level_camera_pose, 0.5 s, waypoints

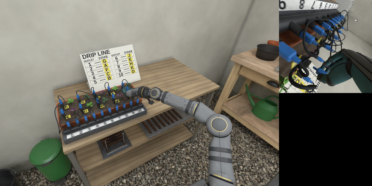R -72 549 717, -36 27 89, -93 1 -37, 8, tips 13 28 104, 18 48 105, 2 49 105. Base. Camera 1544, 0 63 78, 100 0 0
R482637429464527589407501463008t500500500i500500500m500500500 B500500500

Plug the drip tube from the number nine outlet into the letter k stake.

R482639429463527589408501462000t502516495i499492497m501494497
